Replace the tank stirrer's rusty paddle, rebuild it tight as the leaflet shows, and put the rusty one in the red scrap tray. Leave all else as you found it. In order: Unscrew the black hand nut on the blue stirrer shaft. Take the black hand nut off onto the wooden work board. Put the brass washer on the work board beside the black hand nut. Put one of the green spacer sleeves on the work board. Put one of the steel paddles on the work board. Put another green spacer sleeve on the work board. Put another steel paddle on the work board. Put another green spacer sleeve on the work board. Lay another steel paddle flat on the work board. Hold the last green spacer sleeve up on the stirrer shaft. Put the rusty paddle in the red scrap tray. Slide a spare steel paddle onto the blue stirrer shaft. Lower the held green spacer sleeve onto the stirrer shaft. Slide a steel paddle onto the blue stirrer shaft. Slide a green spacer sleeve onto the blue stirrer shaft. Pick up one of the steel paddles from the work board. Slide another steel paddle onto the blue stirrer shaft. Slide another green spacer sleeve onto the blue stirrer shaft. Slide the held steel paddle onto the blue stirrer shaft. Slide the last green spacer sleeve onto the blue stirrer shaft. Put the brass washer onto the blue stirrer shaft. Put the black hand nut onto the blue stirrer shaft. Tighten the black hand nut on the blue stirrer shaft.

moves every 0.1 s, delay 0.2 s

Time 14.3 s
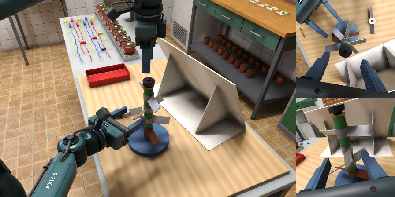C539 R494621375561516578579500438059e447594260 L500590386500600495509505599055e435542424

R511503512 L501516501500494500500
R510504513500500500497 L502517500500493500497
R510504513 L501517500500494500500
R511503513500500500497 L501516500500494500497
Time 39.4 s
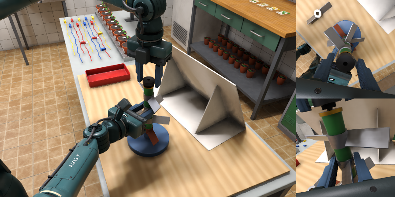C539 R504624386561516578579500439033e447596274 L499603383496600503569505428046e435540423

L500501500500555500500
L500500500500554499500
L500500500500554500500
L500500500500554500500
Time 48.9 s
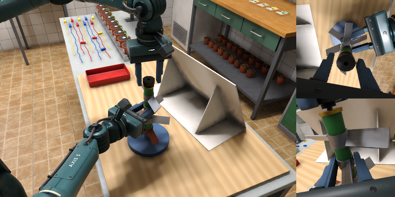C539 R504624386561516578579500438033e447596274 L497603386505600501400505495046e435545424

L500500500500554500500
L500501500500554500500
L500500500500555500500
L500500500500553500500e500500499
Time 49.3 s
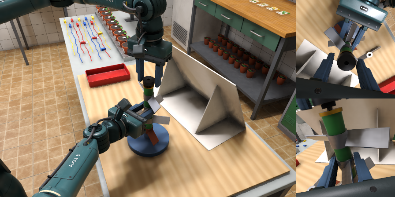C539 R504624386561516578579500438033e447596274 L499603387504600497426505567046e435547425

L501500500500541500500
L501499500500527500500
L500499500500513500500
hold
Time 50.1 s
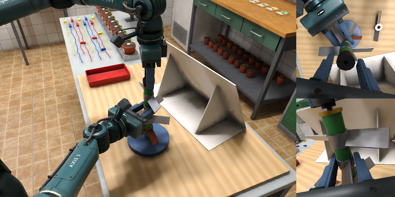C539 R504624386561516578579500438033e448596274 L501603387501600495490505599045e435548425

L501500500500500500464
hold
hold
hold
hold
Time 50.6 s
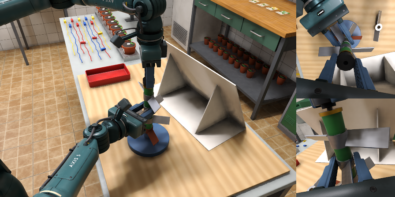C539 R504624386561516578579500438033e448596274 L501603387501600495490505599035e435548425

L500500500500490500500
L500500500500477500500
L500500500500463500500
L500500500500454500500
L500500499500450500500
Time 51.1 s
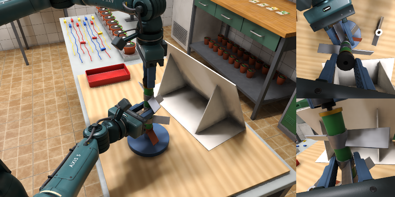C539 R504624386561516578579500438033e448596274 L500603387503600496461505592035e435547425

L500500499500448500500
L501500499500448500500e500494498
L501499499500448500500
L501499499500447500500
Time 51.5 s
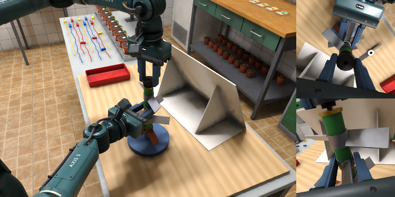C539 R504624386561516578579500438033e448596274 L498603387505600499410505542035e435546425

L501500499500448500500
L501499499500448500500
L501499499500448500500
L501499499500448500500
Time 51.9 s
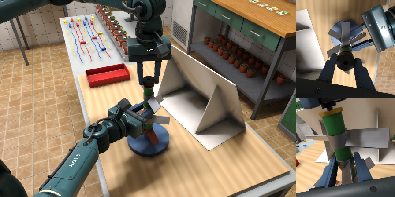C539 R504624386561516578579500438033e448596274 L497603386504600502405505469035e435545424

L501499499500447500500e500493498
L502499499500447500500
L502499499500448500500
L502499499500448499500
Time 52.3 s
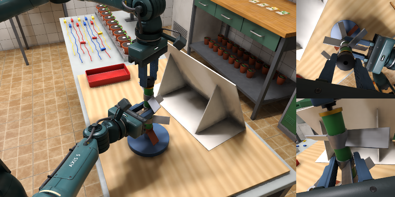C539 R504624386561516578579500438033e447596274 L497603385501600505453505412035e435543424

L502499499500448499500
L502499499500448499500e499493498
L501499499500447499500
L501499500500448499500
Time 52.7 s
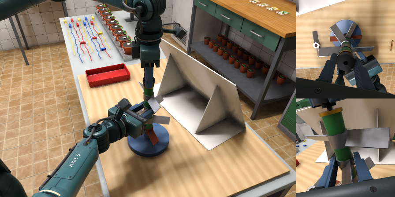C539 R504624386561516578579500438033e447596274 L497603383498600505525505403035e435541423

L501499500500448499500
L501499500500447500500
L501499501500447500500e499492496
L501499501500448500500
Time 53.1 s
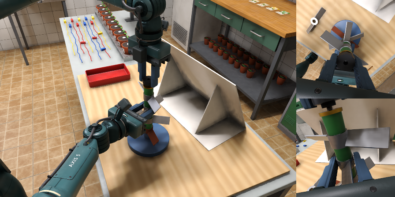C539 R504624386561516578579500438033e447596274 L499603383495600501589505456035e434539423

L501499501500448500500
L501499501500447500500
L500499501501450500500
L500498501501461500500
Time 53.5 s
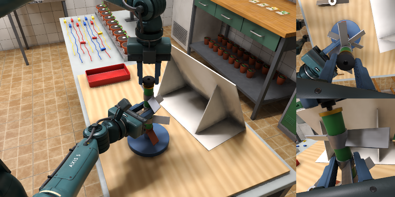C539 R504624386561516578579500438033e447596274 L501603383495600498598505519035e434536422

L500498501500474500500
L500498501500487500500
L500498501500495500500
hold
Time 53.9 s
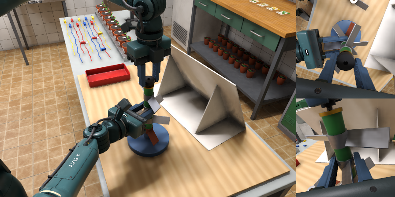C539 R504624386561516578579501439033e447596274 L501603384496600496582505558035e434535421

hold
L500498501500501500514
L500498501500501500511
hold
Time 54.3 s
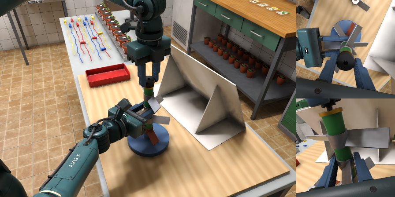C539 R504624386561516578579500439033e447596274 L501603385496600496581505558037e434535421

hold
L500501500500501500500
L499502499500508500500
L499502499500516500500
L500502500501522500500
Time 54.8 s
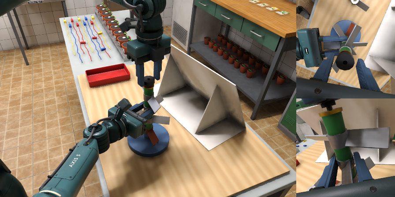C539 R504624386561516578579500438033e447596274 L501602385496600496582505557046e434535421

L500501501501527500500
L500500500500537500500
L501500500500548500500
L501500500500553500500e501503501
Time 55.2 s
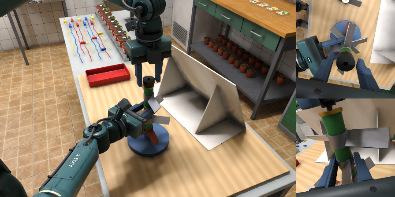C539 R504624386561516578579500438033e447596274 L501603384495600499599505516046e434537422

L500500500500555500500
L500499500500555500500
L500500500500554500500
L500500500500554500500
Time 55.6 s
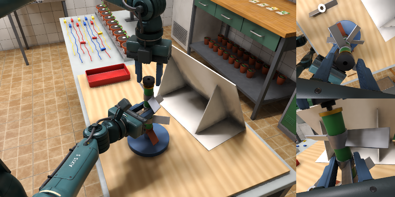C539 R504624386561516578579500438033e447596274 L499603383496600502587505451046e434539423

L499501500500555500500
L500501500500555500500
L500501500500555500500
L501500500500554500500e500502500
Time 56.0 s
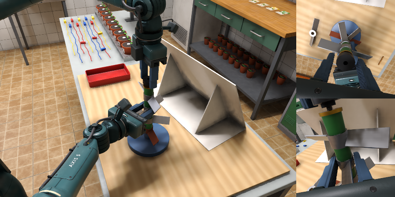C539 R504624386561516578579500438033e447596274 L498603383498600505526505404046e435542424

L500500500500555500500
L500500500500555500500
L500500500500555500500
L501501500500554500500
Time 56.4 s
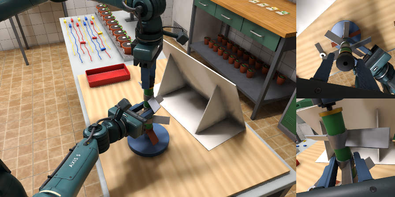C539 R504624386561516578579500438033e447596274 L497603384502600504450505414046e435543424

L501500500500555500500
L501500500500555500500
L501500500500555500500e500501500
L500500500500554500500
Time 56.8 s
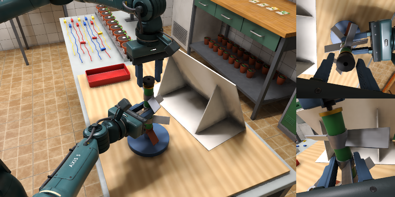C539 R504624386561516578579500438033e447596274 L497603386505600501401505485046e435545424

L500499499500555500500
L500500500500555500500
L500500500500555500500
L500500500500555500500
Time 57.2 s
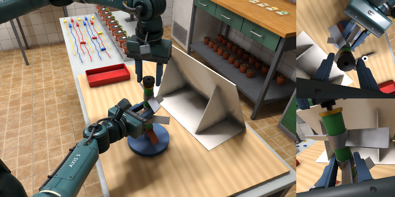C539 R504624386561516578579500438033e447596274 L499603387505600498414505552046e435546425

L500500500500553500500
L500500500500541500500
L500500500500527500500
L500501500500513500500
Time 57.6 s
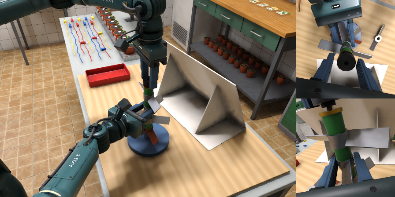C539 R504624386561516578579500438033e447596274 L500603387502600495474505596046e435548425

hold
L500500500
L500500500500500500460
L500500500500500500460
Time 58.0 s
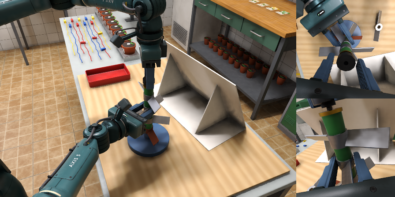C539 R504624386561516578579500438033e447596274 L501603387501600495491505599046e435549425

L500500500500500500460
L500500500500500500466
hold
hold
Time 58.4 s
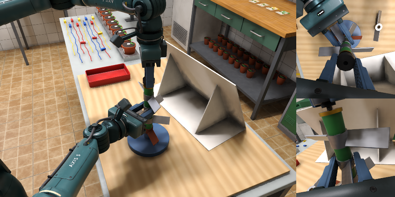C539 R504624386561516578579500438033e447596274 L501603387501600495491505599033e435549425

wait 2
L500500499500489500500e500495498
L500500499500477500500
L501500499500464500500
L501500500500454500500
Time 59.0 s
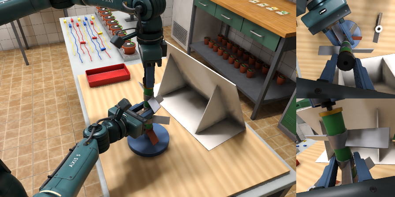C539 R504624386561516578579500438033e448596274 L500603387502600495476505597032e435547425

L501500500500449500500
L501500500500448500500
L501499500500448500500
L501499499500448500500
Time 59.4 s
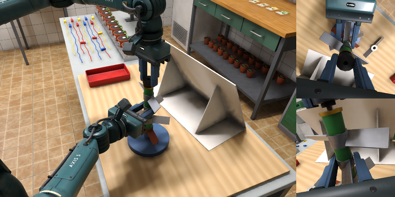C539 R504624386561516578579500438033e448596274 L499603387504600498419505558032e435547425

L501499499500448500500e500494499
L501499499500447500500
L501499499500448500500
L501499499500448500500
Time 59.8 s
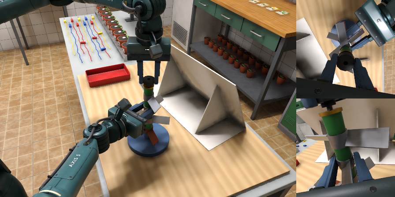C539 R504624386561516578579500438033e447596274 L497603387505600501401505487032e435545425

L501500500500448500500
L501500500500448499500e498494499
L501500500500448499500
L501499500500448499500
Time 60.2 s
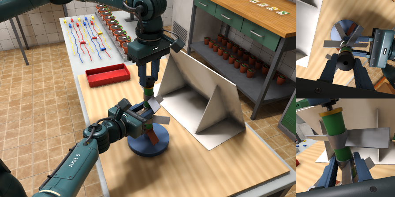C539 R504624386561516578579500438033e447596274 L497603385502600504437505423032e435543424

L501499500500448500500
L501500500500448500500
L501500500500447499500
L501500500500448499500e498492499
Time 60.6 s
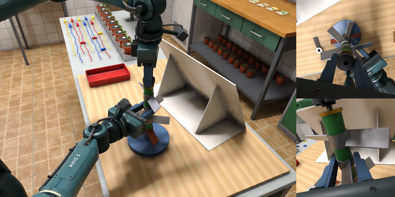C539 R504624386561516578579500438033e447596274 L497602383498600505507505400032e435542423

L501499500500448500500
L501499500500448500500
L501499500500448500500
L502499500500448500500
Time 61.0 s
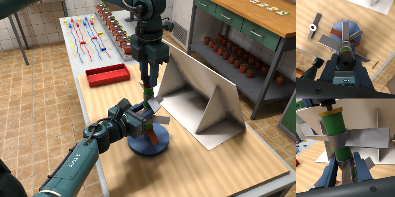C539 R504624386561516578579500438033e447596274 L499602383496600503573505432032e434539423

L502500500500448500500
L502500500501448499500
L502500500501448499500
L502500500500450500500e499491496
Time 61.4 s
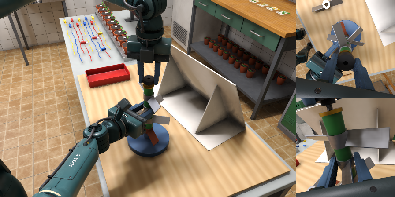C539 R504624386561516578579500438033e447596274 L501602383495600499599505510032e434537422

L502500500500461500500
L501500501500474499500
L501500502500487499500
hold
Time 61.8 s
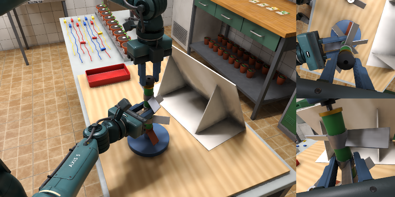C539 R504624386561516578579500438033e447596274 L502602384496600497584505555032e434535420

L501500501
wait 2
L501499501
L501497501
L501495501
L500492501
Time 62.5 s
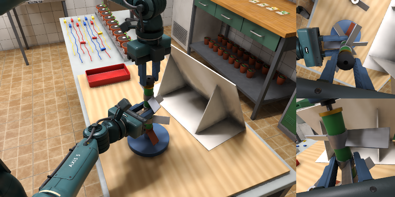C539 R504624386561516578579500438033e447596274 L502602384496600497581505558032e434534421

L498489505
L496488512
L492495526
L488503540
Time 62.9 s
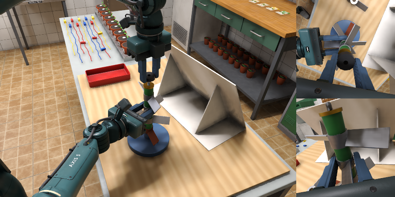C539 R504624386561516578579500439033e447596274 L501598386497600497581504558032e432533422

L486510547
L487513546
L488516546
L488518545
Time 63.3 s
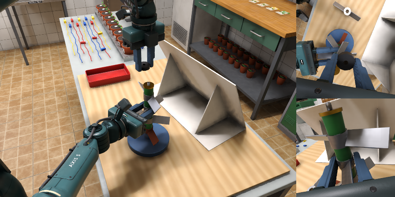C539 R504624386561516578579500438033e447596274 L496600402497600497582505558032e424535434

L487526542
L487535536
L491540530
L494543527e494524511
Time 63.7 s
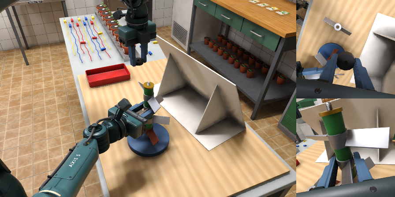C539 R504624386561516578579500438033e447596274 L491609420497600497582505558032e417541443

L495543525
L495544525
L495542525
L494543525
